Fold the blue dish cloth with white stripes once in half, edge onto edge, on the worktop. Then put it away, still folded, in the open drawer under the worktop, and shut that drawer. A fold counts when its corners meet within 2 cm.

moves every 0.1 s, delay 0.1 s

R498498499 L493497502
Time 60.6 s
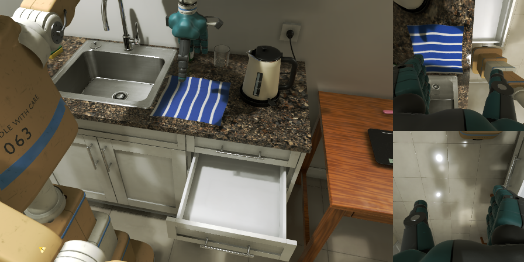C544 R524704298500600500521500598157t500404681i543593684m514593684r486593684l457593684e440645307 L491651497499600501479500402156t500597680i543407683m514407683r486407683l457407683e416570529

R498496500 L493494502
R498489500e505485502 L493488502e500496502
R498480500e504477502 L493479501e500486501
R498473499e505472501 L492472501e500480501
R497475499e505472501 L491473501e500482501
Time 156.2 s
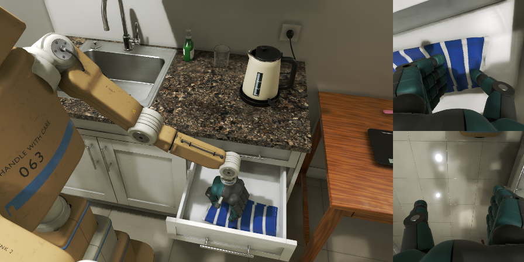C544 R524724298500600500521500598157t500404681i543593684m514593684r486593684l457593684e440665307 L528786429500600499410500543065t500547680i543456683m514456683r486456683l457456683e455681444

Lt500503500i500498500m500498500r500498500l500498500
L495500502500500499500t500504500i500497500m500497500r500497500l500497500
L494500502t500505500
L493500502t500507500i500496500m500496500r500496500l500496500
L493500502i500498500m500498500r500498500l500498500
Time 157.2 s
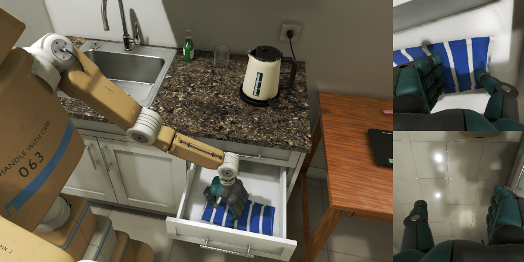C544 R524724298500600500521500598157t500404681i543593684m514593684r486593684l457593684e440665307 L526786430500600500410500543084t500558680i543448683m514448683r486448683l457448683e452683445

L493500502t500507500i500497500m500497500r500497500l500497500
L494500502t500509500i500494500m500494500r500494500l500494500
L494500502i500496500m500496500l500496500
L494500502t500509500i500494500m500494500r500492500l500494500
L493500502t500508500i500496500m500496500l500496500
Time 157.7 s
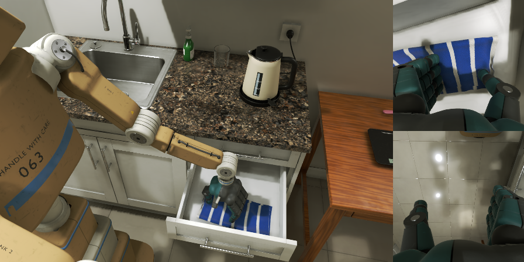C544 R524724298500600500521500598157t500404681i543593684m514593684r486593684l457593684e440665307 L525786430500600500410500543094t500564680i543444683m514444683r486444683l457444683e450685446

L493500502t500511500i500493500m500493500r500490500l500493500
L494499502i500495500m500495500r500491500l500495500
L496492501r500496500
L497483500500499499500i500501500m500501500r500501500l500501500
L498474497500497499500t500494500i500504500m500504500r500503500l500504500
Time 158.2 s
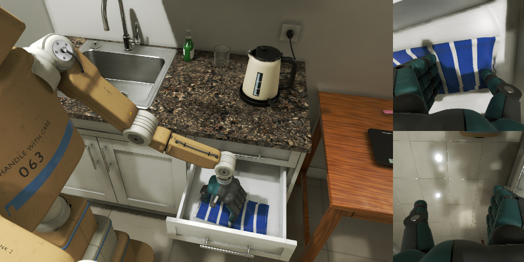C544 R524724298500600500521500598157t500404681i543593684m514593684r486593684l457593684e440665307 L524784431500600500410500543111t500573680i543437683m514437683r486437683l457437683e446688448

L497469494499494499500t500486501i500506500m500506500r500506500l500506500
L498466490499491499500t500498500i500502500m500502500r500502500l500502500
L498466488500489500500t500496500i500502500m500502500r500502500l500502500
L499469486500488500500t500496500
L498475487500489500500t500496500
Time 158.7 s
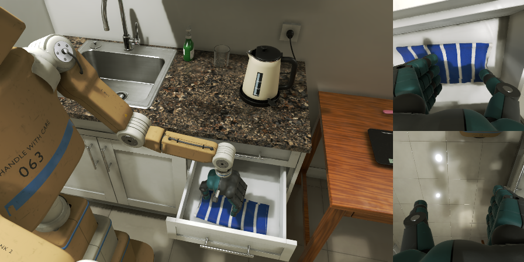C544 R523724298500600500521500598157t500404681i543593684m514593684r486593684l457593684e440665307 L524768427503600500404503529101t500568681i543441683m514441683r486441683l457441683e442691448

L498485492500493500500t500496500
Lt500498500i500501500m500501500r500501500l500501500
Lt500492500i500504500m500504500r500504500l500504500
Lt500499500i500501500m500501500r500501500l500501500
L498498501t500494500i500503500m500503500r500503500l500503500
